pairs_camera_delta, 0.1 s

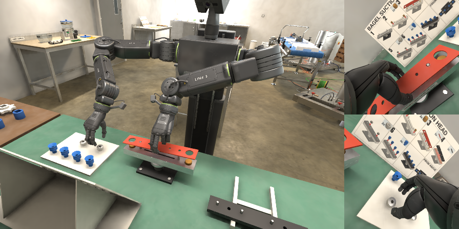R -297 100 750, -5 87 50, -44 43 -79, 41, tips 12 12 104, 20 66 105, 6 66 105, -9 34 55, -18 33 50. L -45 107 650, -1 88 48, 36 -44 82, 46, tips 13 -11 105, 20 -69 106, 5 -69 105, -8 -35 48, -18 -35 44. Base. Camera 537, 5 -86 -50

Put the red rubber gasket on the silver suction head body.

R: position x=+0 y=+0 z=+0 thumb thumb_x=+0 thumb_y=+0 thumb_z=+0 index index_x=+0 index_y=+0 index_z=+0 middle middle_x=+0 middle_y=+0 middle_z=+0 ring ring_x=+0 ring_y=+0 ring_z=-1 little little_x=+0 little_y=+0 little_z=+0 | L: position x=-1 y=+1 z=+0 grip=-15 thumb thumb_x=+0 thumb_y=-7 thumb_z=-1 index index_x=+0 index_y=+3 index_z=+0 middle middle_x=+0 middle_y=+4 middle_z=-1 ring ring_x=+0 ring_y=+0 ring_z=+0 little little_x=+0 little_y=+0 little_z=+0
